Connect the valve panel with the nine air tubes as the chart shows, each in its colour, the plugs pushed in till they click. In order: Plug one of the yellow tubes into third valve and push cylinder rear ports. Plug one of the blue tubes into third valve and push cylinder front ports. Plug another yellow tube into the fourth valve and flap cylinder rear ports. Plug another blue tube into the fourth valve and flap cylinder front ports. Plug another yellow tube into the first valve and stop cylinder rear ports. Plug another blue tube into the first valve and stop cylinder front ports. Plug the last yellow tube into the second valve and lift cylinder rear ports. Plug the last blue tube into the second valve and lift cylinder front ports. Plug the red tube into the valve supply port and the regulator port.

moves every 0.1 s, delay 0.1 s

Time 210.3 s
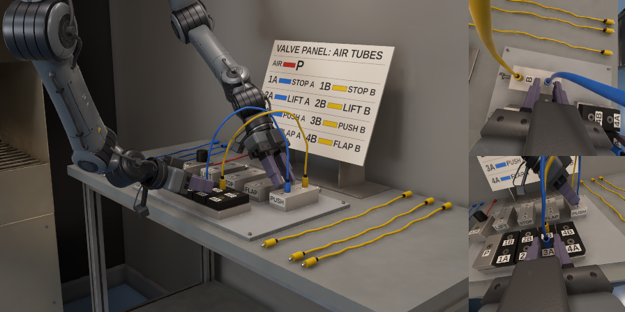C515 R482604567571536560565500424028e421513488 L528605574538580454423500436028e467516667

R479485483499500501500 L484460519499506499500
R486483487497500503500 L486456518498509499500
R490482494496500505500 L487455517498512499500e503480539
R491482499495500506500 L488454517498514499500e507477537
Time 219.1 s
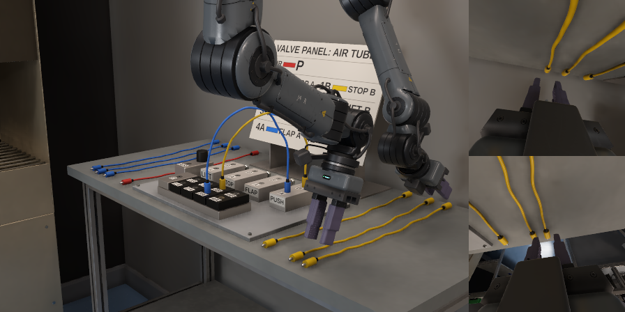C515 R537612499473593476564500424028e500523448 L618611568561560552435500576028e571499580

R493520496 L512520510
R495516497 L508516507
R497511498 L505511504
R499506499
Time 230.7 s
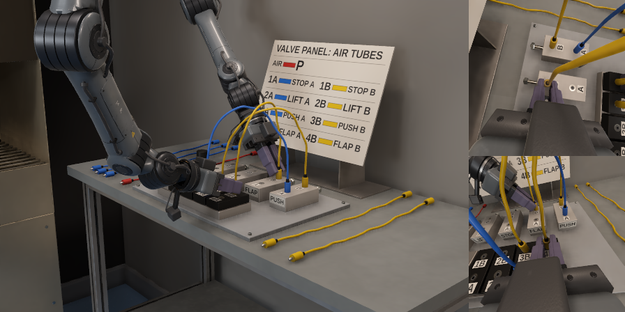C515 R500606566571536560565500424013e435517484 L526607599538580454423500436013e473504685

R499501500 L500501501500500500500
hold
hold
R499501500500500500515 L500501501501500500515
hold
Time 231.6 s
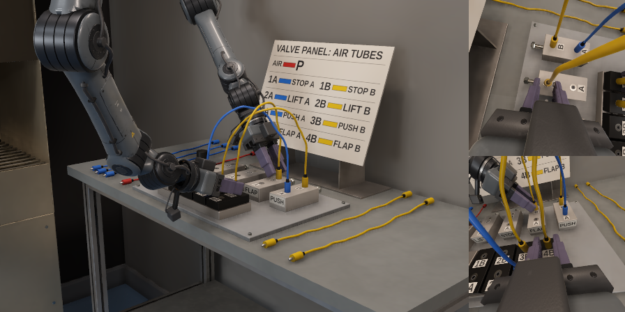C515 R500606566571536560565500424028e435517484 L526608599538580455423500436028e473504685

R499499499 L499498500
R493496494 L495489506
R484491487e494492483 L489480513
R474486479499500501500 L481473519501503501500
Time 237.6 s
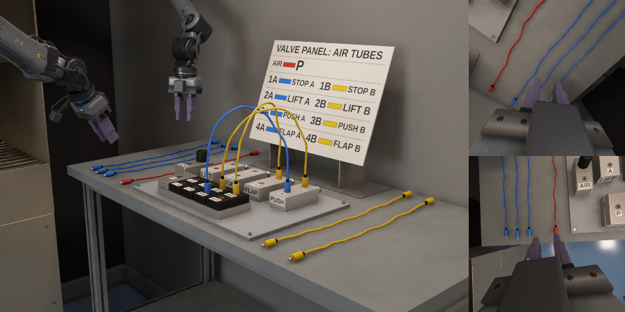C515 R415591626533588534572500431028e371506531 L460592693497600495409500541028e442486760

R497510517490503509500 L522515515511514493500
R497511517491502510500 L521514515511513492500
R498511515491502510500 L520512513512512491500
R497510514490502510500 L520510512513510489500
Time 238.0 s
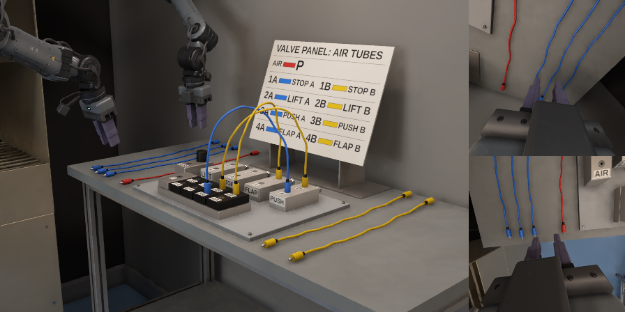C515 R414596634521596520570500428028e373514544 L470599699508599511420500560028e447489754

R498510514490502511500 L518509512513508488500
R499511512490502511500 L517508512513506488500
R500511511490502511500 L516507511513505487500
R500510510490502512500 L516506510513504486500
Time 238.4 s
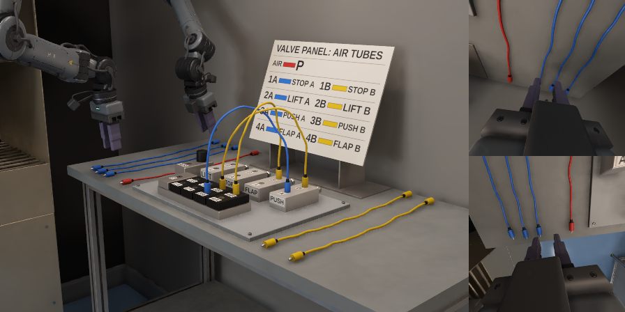C515 R413601640506600505567500426028e376519559 L478603705526592528428499569028e449491749

R500510510490501512500 L515506510513504486500
R499511509490501512500 L515506510513504486500
R500511508489502512500 L515506510513503486500
R499510509490502511500 L515506510512503486500
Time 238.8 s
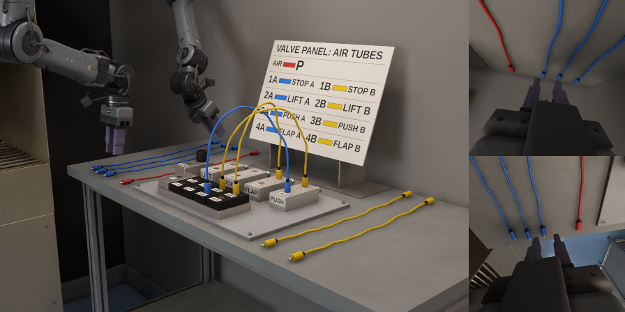C515 R413606644488599489566500425028e379522576 L485606709546578543433499574028e454494741

R500508508492501509500 L513505508509503488500
R500506504495500507500 L509503506507502491500
R500503502497500504500 L505501503
L501501500501501499500
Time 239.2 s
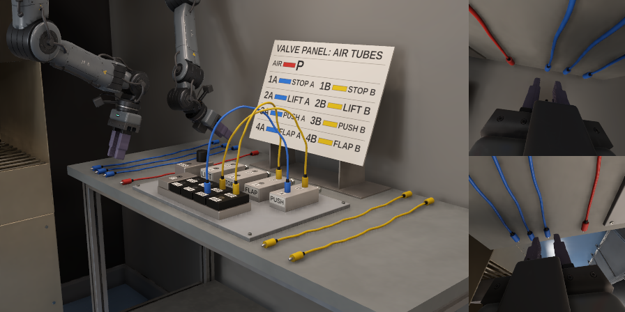C515 R413609647474594478565500424028e384522589 L491608713560561551435500576028e457497731

L500500500
hold
hold
hold
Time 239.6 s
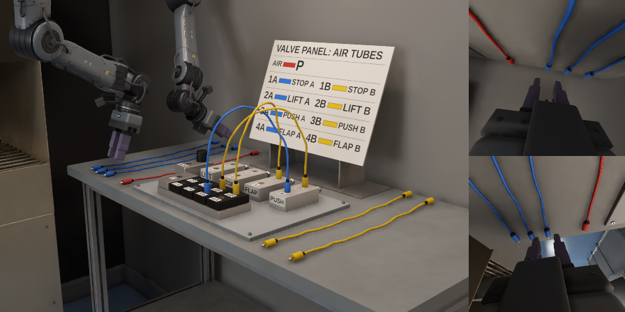C515 R413609647472593476565500424028e385522590 L491608713561560551436500577028e457497730

R497509497 L506510506
R494519494 L512519512
R493522494500499500500 L514522512
R494520495 L512520510
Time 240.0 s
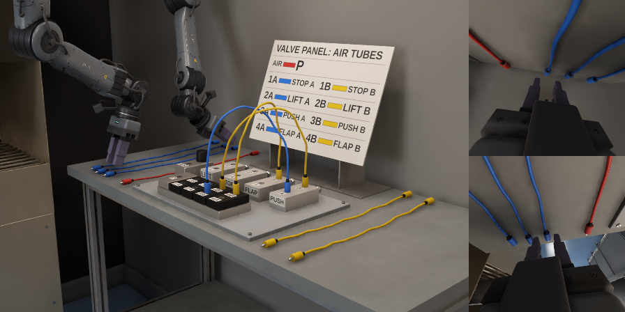C515 R411615645472593476565500424028e384522591 L495613716561560551436500577028e457499728

R495516496 L508515507
R497511498 L504510504
R499505500 L502505502
L501502501
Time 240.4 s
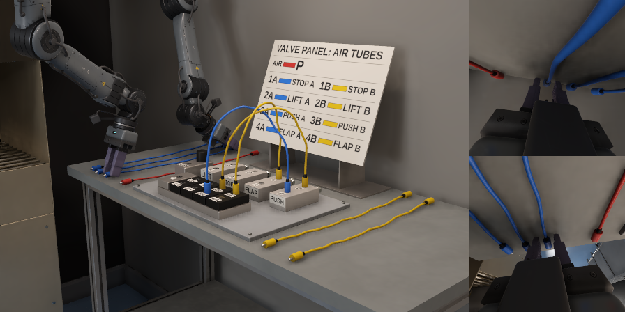C515 R410621644473593476565500424028e384522593 L498619719561560551436500577028e455502722

hold
R500501500500500500472 L500501501500500500472
hold
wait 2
L501501501
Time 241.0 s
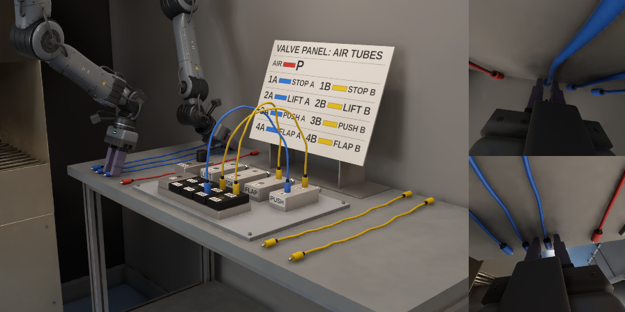C515 R410621644473593476565500424023e384522593 L498619719562560551436500577014e455502722

hold
hold
hold
R499493498503500496500 L498493499497500504500
R498484497507500492500 L495485497494500508500
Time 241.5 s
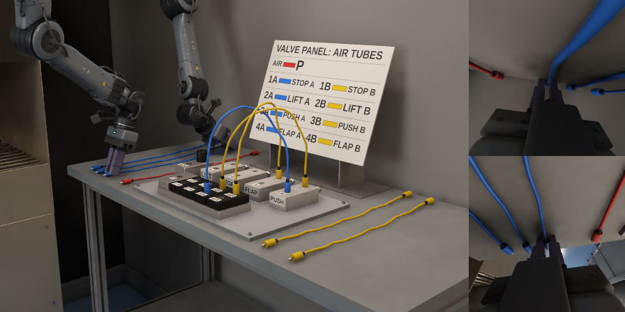C515 R410621644473593476565500424013e384522593 L498619719561560551436500577014e455502722

R497476495510500489500 L492477493491498511500e512473534
R497473494511500487500 L488474489489496513500
R497475491511500487500 L486475486488494513500
R497478490510499488500 L484479485488492512500
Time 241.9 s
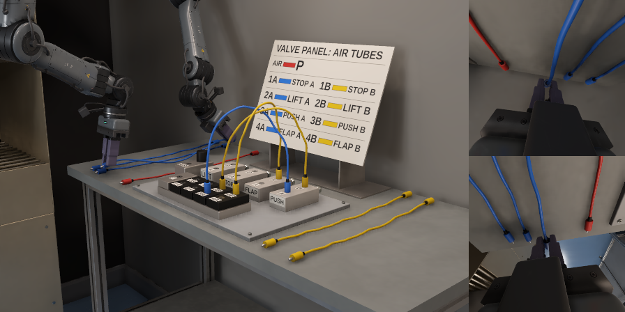C515 R409611642488599489565500424013e376522576 L494610716550575544434500575013e459492736

R498480488510499488500 L482482483489491511500
R499482487510499488500 L481483482489490511500
R499484486510499489500 L481484482489489510500
R499485487510499489500 L481486484488489509500
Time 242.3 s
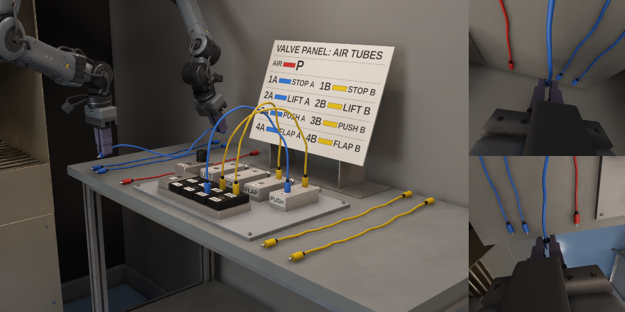C515 R408603637506600505566500425013e374519557 L486602709530589535425500566013e453490746

R500485487510499489500 L481487484488489509500
R501486487509499489500 L480486484488489509500
R503487487509499490500 L480487482487489509500
R505488489509499490500 L480488483486490508500e495492512
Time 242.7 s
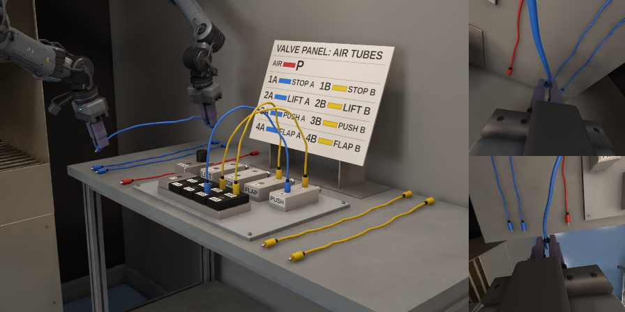C515 R408596631522596519567500426013e372513542 L478595701513597521415500553013e450490750

R507489489509499491500 L479488483486490507500
R509490489509499491500 L479488484486490507500
R510491489508499491500 L478488483485490506500
R510491490508499491500 L478488483485491505500
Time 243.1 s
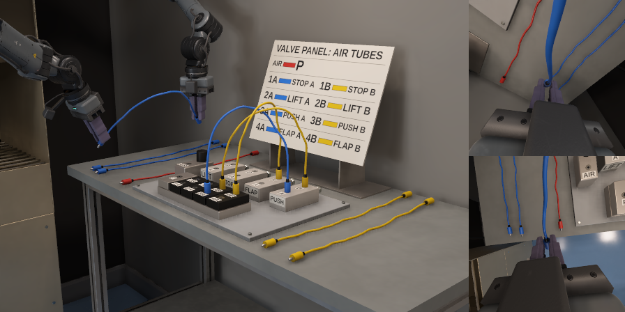C515 R411591626534588532568500427013e372506531 L469590694500600502408500538013e446487756

R510491490508499491500 L478489484485491505500
R511491489508499491500 L479489483484490505500
R511492489509500491500 L478489483484490504500
R510492490508500492500 L478490485485491503500
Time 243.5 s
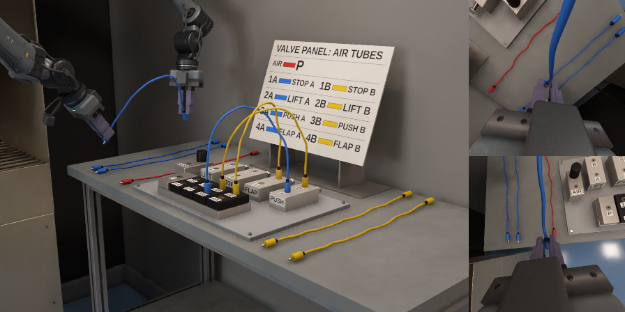C515 R416587622545579543569500428013e372500524 L459585686494597478403500524013e439483764

R507493491506499493500 L482492487488493502500
R506495494505499495500 L488494491491494501500
R504498497 L494497495495497501500
L498499499498499500500
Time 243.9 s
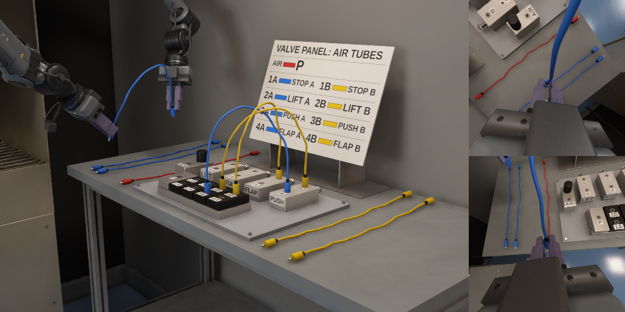C515 R419584618552569551570500429013e373496519 L451581681495592461401500513013e431480770

hold
hold
hold
B501499500
B505495501
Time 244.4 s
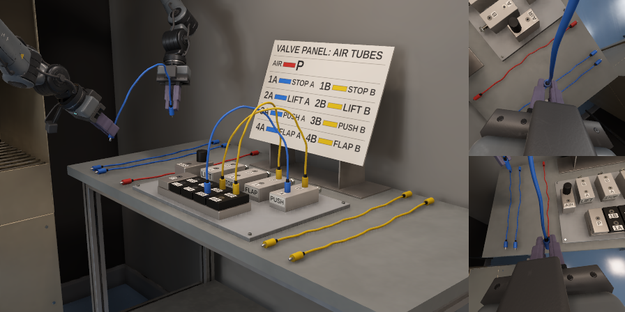C515 R419584618552568551570500429013e373496519 L451581681495591459401500512013e431479770

B511488502
B519479504
B528470505
B534463506
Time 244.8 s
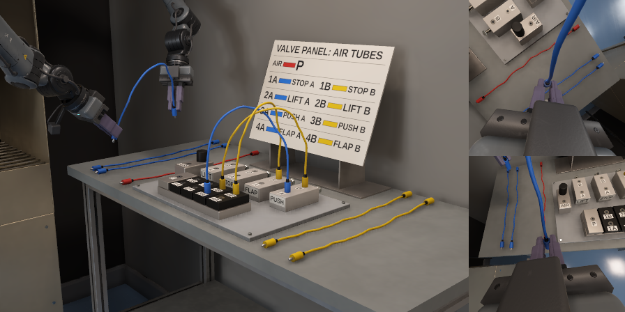C515 R423584613552568552570500429013e378496514 L454581676495591459401500511013e434479765

B539459507
B542456508
B543453508
B543453508
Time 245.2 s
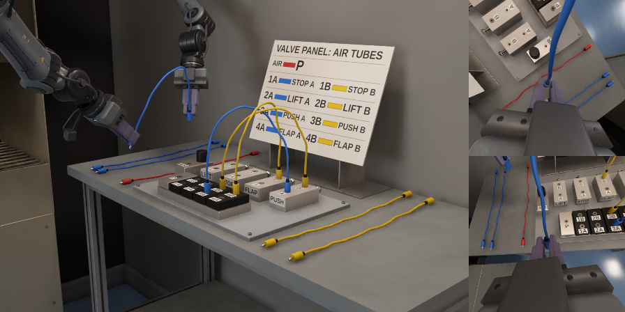C515 R439584594551568553572500431013e395496494 L468581658496591459400500509013e446479747

B542455508
B539459507
B534465506
B527471505
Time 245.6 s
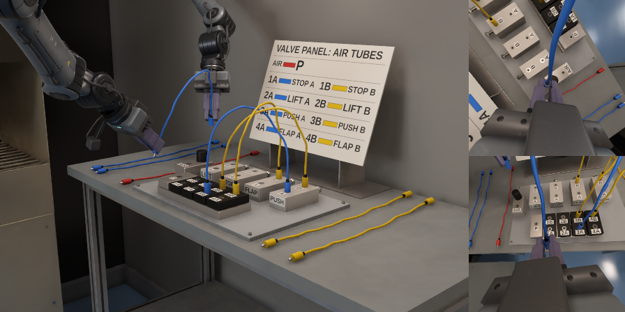C515 R456584573549568554574500432013e415496473 L484581638497591459400500507013e460479726

B520478504
B512486502
hold
hold
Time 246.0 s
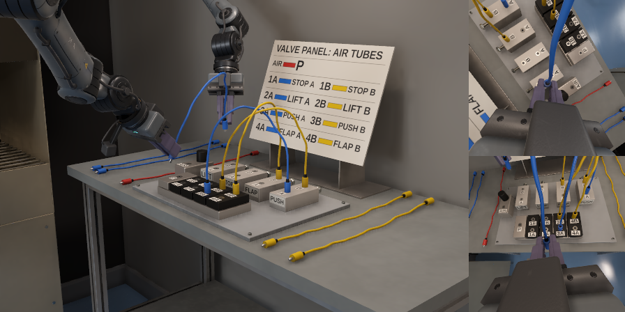C515 R465584563549568554574500433013e425496462 L493581627498591459400500506013e467479716

hold
hold
hold
hold
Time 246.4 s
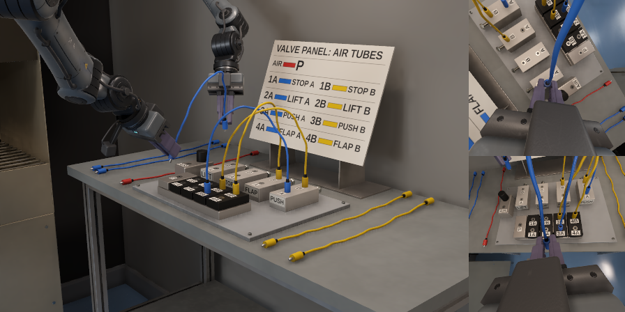C515 R465584563549568554574500433013e425496462 L492581628498591459400500506013e467479716

hold
hold
R504501498501501499500 L503502494499496500500
R509502495503501497500 L507503487497491500500
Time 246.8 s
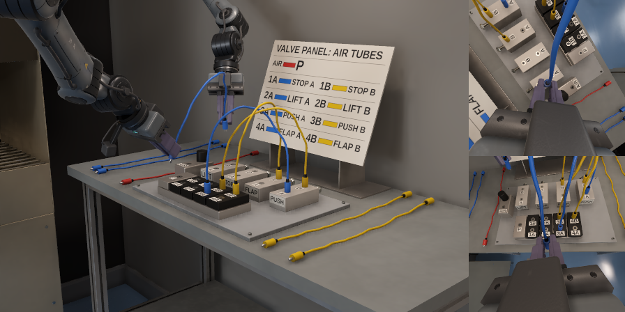C515 R465584563549568554574500433013e425496462 L492581628498591459400500506013e467479716

R513504492505502495500 L509505481496487500500
R515505491506503495500 L511506478496485500500
R516505491506503495500 L512507476496484499500
R517505490506503494500 L512508476495483499500
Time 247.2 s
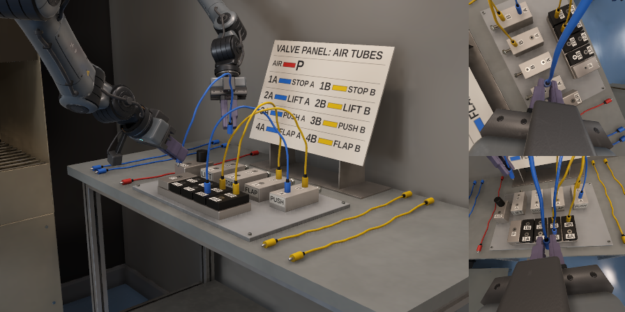C515 R470586560554562557572500431013e425496462 L496583620505589454401500488013e466484713

R518505489506503494500 L511510476495483498500
R518506490506503494500 L510512476496484498500
R518506490506503493500 L510514476496484498500
R516506491506504493500 L511515476496484497500
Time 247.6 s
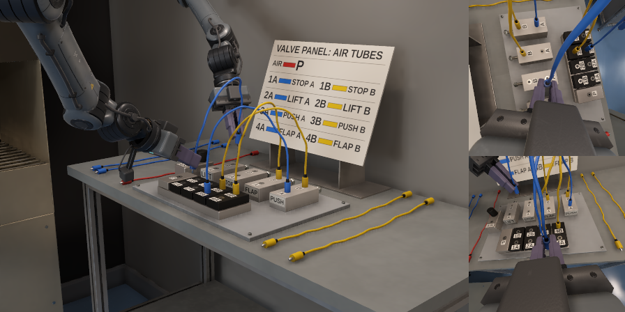C515 R478588556562551560569501428013e426498463 L501588610519585451407500464013e463493707

R513506493505504494500 L514516474496483497500
R510506497505503494500 L518517472496484497500
R507505499504502495500 L518514475497487498500
R503503501502501497500 L514510481498491498500
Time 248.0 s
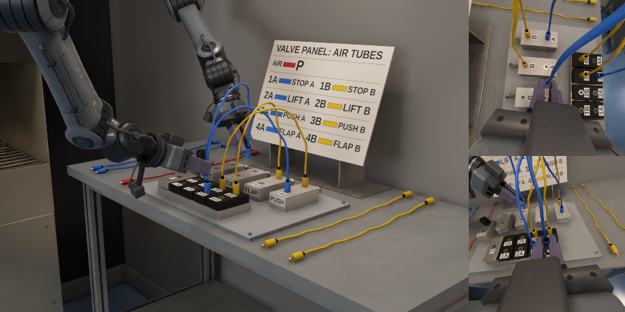C515 R484591553569539560566500424013e425502468 L508595598534581453419500442013e460504697

R500502501501501499500 L508505490
R500501500
L501500500500500500500
L500500500
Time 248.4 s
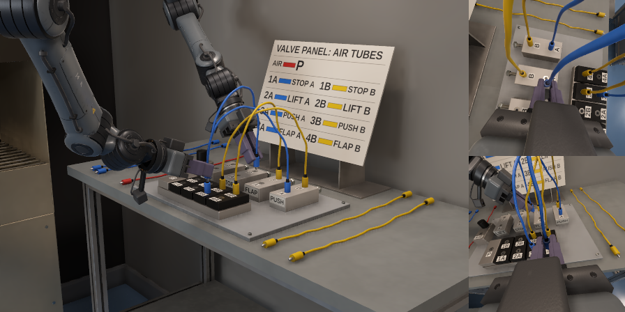C515 R485592553571536560564500423013e425503470 L512597593539580454424500436013e460508690

hold
hold
L499500501
L499500501
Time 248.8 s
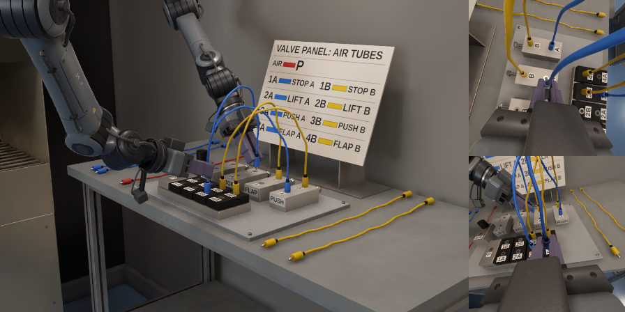C515 R485591553571536560564500423013e425503470 L512597593539580454424500436013e459508690

hold
hold
hold
R506507505 L503504497e505501496
R512514510 L506508494
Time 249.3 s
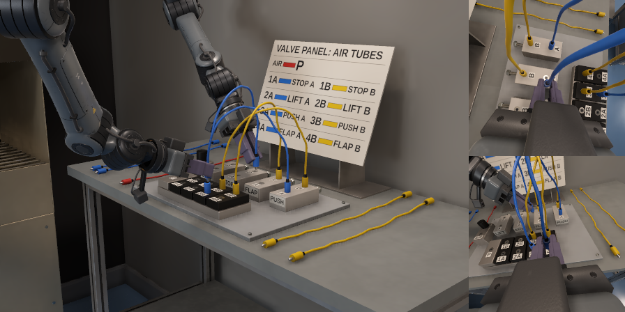C515 R485592553571536560564500423013e425503470 L511598593539580454424500436013e459508691

R515516513 L507509493
R512515511500499500500 L505509494
R508513507 L504508495
R506511504500500500500 L503507497
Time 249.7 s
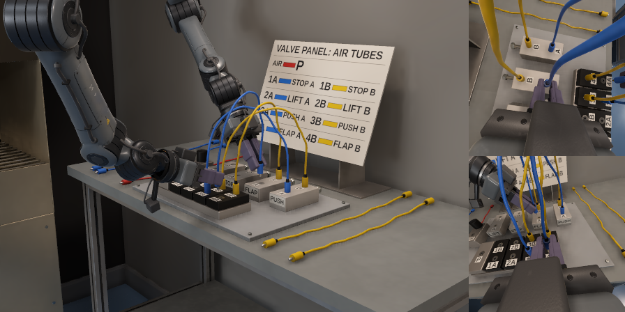C515 R490599558571536561565500424013e427509477 L514602590539580454424500436013e462510687

R502508502 L501505498
R500507500 L500505500
R499507500 L499506501
R499508500 L499507501
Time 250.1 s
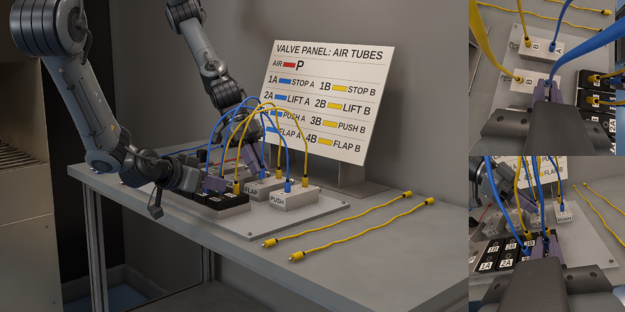C515 R491602559571536561565500424013e428511480 L515604589539580454424500436013e462511684

L499505501
hold
hold
R499502500499500501500
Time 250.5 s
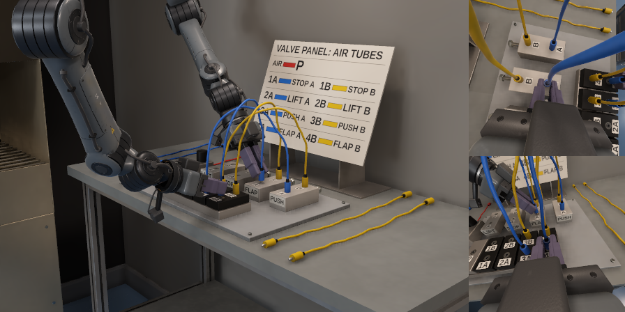C515 R492603559571535561565500424013e428512482 L514605590539580454423500436014e462511684

hold
R498504499 L499504501501500501500
R497507499499500502500 L498506502502500501500
R496509498 L498508503502500501500
R496510498 L497510503
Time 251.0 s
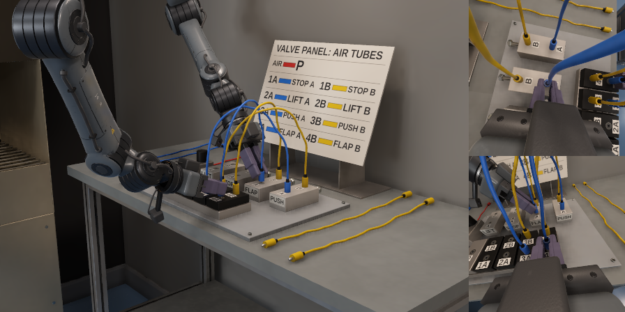C515 R492604559571535561565500424013e428512482 L514606590539580454423500436014e462512683

R496510498 L497510503
hold
R497505499 L498504502
R498502500499500501500 L500501501501500501500
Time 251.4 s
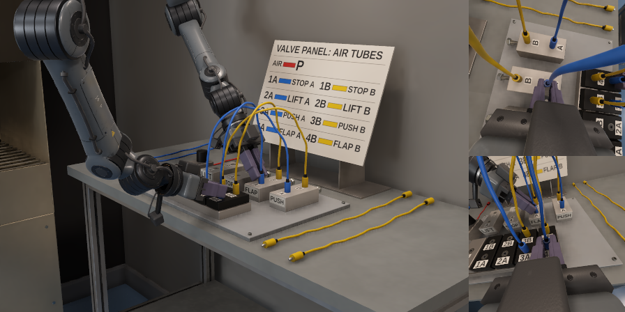C515 R492605559571535561565500424013e428513484 L514607590539580454423500436013e461512683

R499501500 L500500501500500500500
hold
hold
R499501500500500500515 L500500501500500500515
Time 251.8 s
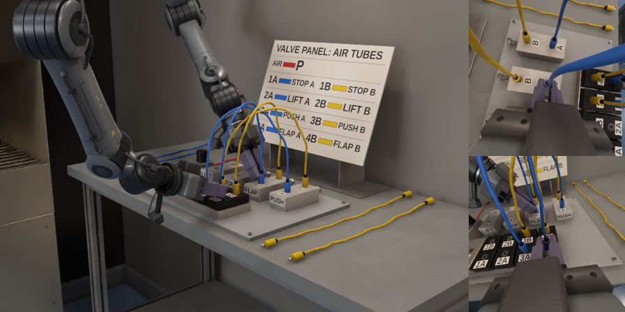C515 R492605559571536560565500424013e428513483 L514607590539580454423500436013e462512683

hold
hold
hold
hold
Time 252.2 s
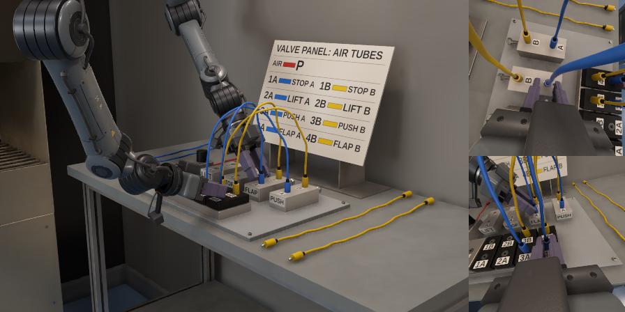C515 R491605559571535560565500424018e428513483 L514607590539580454423500436028e462512683

hold
R499499499 L499498501
R493495493 L494489506
R485492487e496491485 L489479513
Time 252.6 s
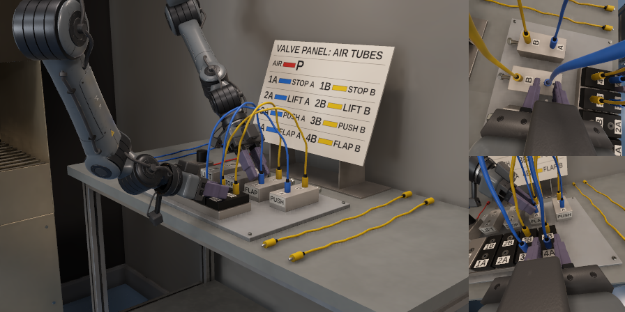C515 R491605558571536560565500424028e428513483 L514606590539580454423500436028e461512683

R478488483 L485469518500502500500
R478485482499500501500 L485461521500505500500
R483484486498500503500 L487457520499509499500e502470538
R489483492496500504500 L489455517499512499500e506467536
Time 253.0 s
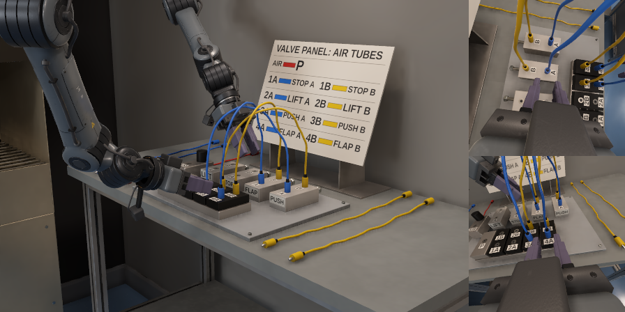C515 R482599551571538560565500424028e425507475 L507592598536580452420500440028e459505696

R491481499495499506500 L492454516499514500500e508466532
R488480504494498507500 L492456514498515500500e509465528
R482480512494498506500 L495460511498516500500
R475480518495497506500 L498464508499518500500
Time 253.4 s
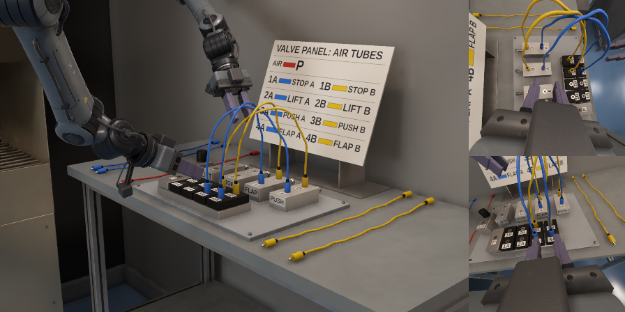C515 R477591551566549557566500425028e424499465 L504572605526579444409500458028e462490710

R472479521495496507500 L499466506499518500500
R473479521494496506500 L500466504499518500500
R472480522494496506500 L500466505499518500500
R474481521495497506500 L500469506499517500500
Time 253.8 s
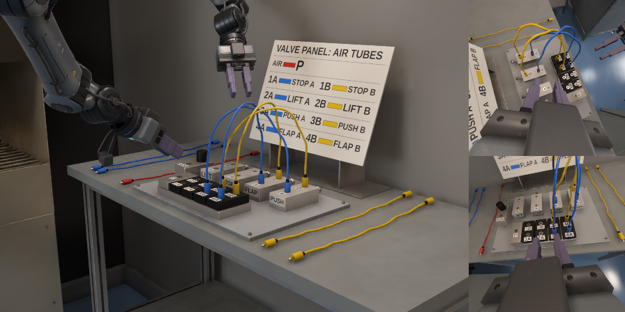C515 R465582560557560556570500428028e421495462 L503557608511578438401500483028e467479716

R479485516496497504500 L500475504499514500500
R485490512497498503500 L499482503500510501500
R492495506 L500491501500505501500
hold
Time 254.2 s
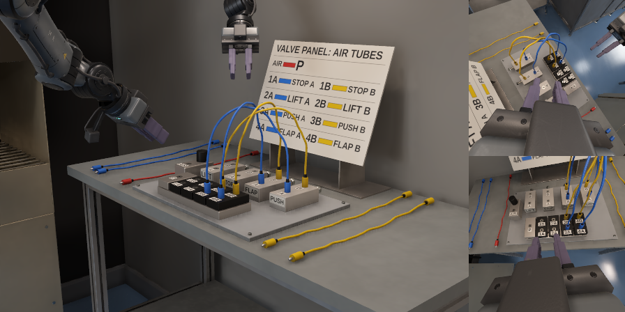C515 R456576567551566554572500431028e418495462 L503547610499577437400500501028e471473718

hold
hold
hold
R500500500 B504496500
B510489499
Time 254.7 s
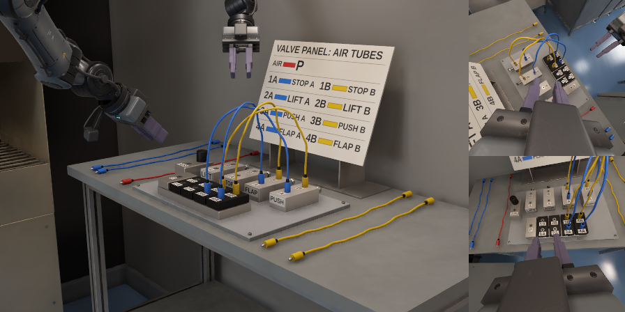C515 R456576567551566554572500431028e418495463 L503547610499577437400500502028e471473718

B518481498
B525474497
B530468497
B535463496
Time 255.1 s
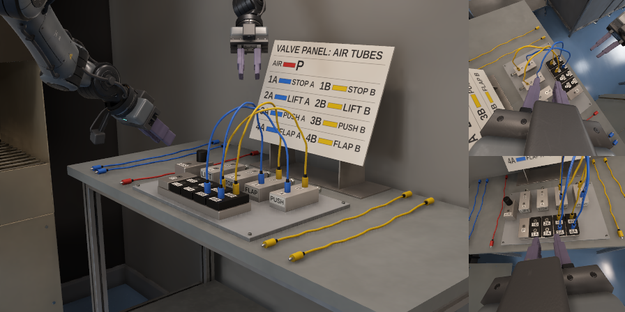C515 R463576559552566554572500431028e424495455 L509547602498577437400500502028e478473710

B540458496
B543454495
B545452495
L500500500 B546452495
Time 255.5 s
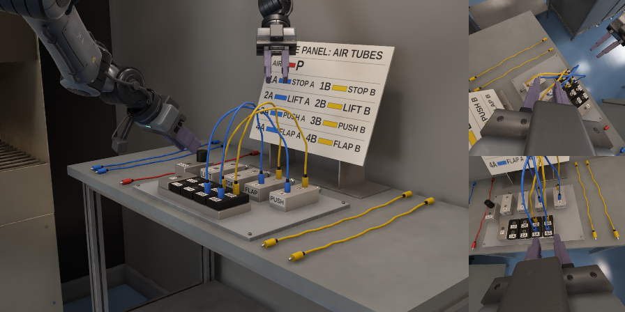C515 R479576540553566553571500430028e438495436 L526547582498577437400500503028e496473690

B546452496
B544453496
B542455495
B539459495
